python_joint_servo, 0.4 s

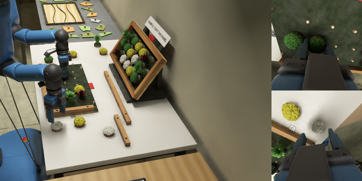R joints 50 -11 122 0 -110 -6, 262 -432 76, 2 -2 -100, -70 -71 0, 72. L joints -40 -1 106 0 -105 40, 348 -9 42, 1 -1 -100, 1 -100 1, 52. Torso joints 735. Base. Camera 172 -1651 1027, 29 78 -55, 95 -30 8
right.servo_j([0.874, -0.185, 2.135, 0.006, -1.927, -0.097])
right.gripper.move(0.072)
left.servo_j([-0.697, -0.013, 1.857, -0.002, -1.834, 0.704])
left.gripper.move(0.052)
torso.move(0.735)
base.move(0.000, 0.000, 0.000)

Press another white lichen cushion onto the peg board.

right.servo_j([0.888, -0.175, 2.101, 0.000, -1.925, -0.108])
left.servo_j([-0.698, -0.016, 1.839, 0.002, -1.819, 0.705])
left.gripper.move(0.039)
